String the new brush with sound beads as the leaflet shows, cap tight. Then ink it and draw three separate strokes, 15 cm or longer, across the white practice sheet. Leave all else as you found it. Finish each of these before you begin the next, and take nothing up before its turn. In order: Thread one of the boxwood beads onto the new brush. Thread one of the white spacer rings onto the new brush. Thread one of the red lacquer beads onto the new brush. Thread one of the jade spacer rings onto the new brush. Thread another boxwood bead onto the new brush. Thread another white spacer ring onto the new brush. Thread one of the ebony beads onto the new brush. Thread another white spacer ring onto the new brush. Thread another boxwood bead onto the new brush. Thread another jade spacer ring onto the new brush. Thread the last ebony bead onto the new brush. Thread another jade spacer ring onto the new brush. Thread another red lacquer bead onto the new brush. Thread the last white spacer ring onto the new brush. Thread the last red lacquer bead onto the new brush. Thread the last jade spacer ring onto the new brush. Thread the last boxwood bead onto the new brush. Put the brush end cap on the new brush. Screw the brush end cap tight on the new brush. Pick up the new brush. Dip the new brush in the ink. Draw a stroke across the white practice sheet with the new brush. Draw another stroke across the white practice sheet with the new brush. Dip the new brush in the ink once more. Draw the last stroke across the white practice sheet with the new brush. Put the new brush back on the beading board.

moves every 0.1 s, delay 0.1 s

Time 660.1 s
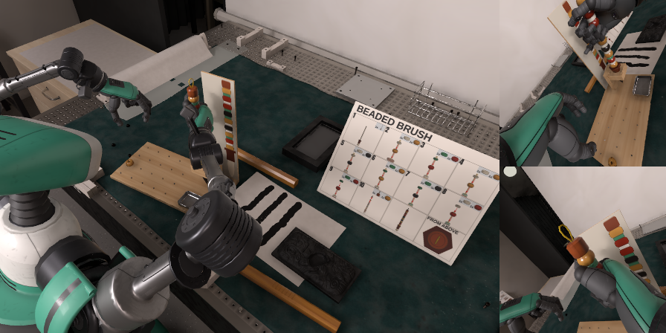C546 R454652447425527561561492579000t552584580i521546576m506539566r491533563l472589609e488608324 L416669460500600500407500464056t515489624i524418625m506418625r490460566l479461559e314652452

R501503502500508500500e481484507
R500503503500508500500e481485508
R500503503499507499500e483488508
R500502502499505500500
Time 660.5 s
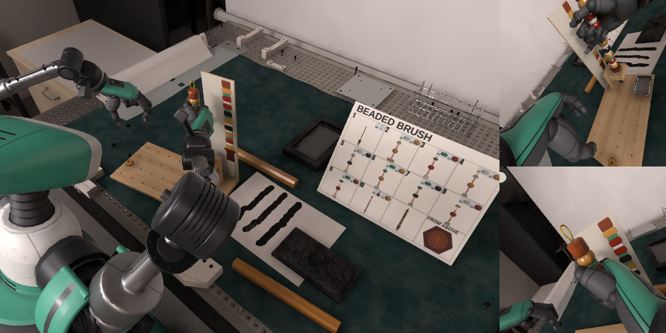C546 R455654449432527568569492572000t551584580i521546576m506539565r491532563l472589609e481603327 L416669460500600500407500464056t515489624i524418625m506418625r490460566l479461559e314652452

hold
hold
hold
R499499500
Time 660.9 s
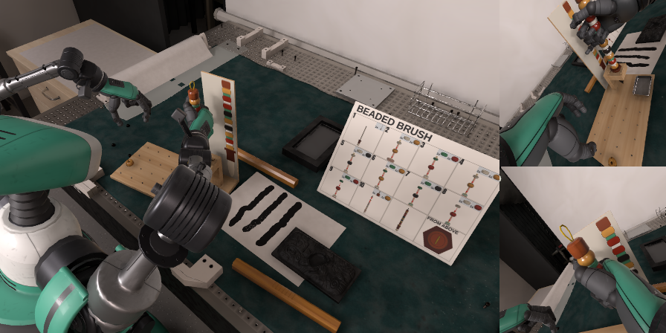C546 R455654449434527570571492570000t552584580i521546576m506539566r491533563l472589609e480602327 L416669460500600500407500464056t515489624i524418625m506418625r490460566l479461559e314652452

hold
hold
hold
R499499499500500500500
